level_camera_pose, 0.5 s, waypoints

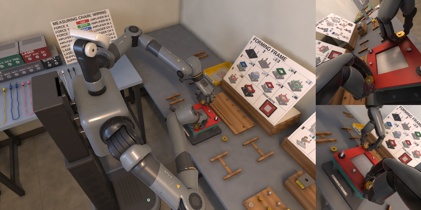R 163 900 675, -1 100 0, 72 0 70, 17, tips 15 30 123, 25 61 124, 6 67 125, -14 60 121. L 223 897 838, 1 100 1, -74 0 67, 19, tips 19 -30 122, 25 -65 125, 6 -66 124, -14 -61 121. Base. Camera 1014, -2 74 67, 100 3 0
R541725419499600500572500570017t500500500i500500500m500500500r500500500 L556724459501600501426500567019t500500500i500500500m500500500r500500500 B500500500

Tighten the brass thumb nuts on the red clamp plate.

R542725419500600500591500542002t505516495i500493498m500491497r500499500 L556724460501600500451500587003t500481494i499516495m500508498r500502500
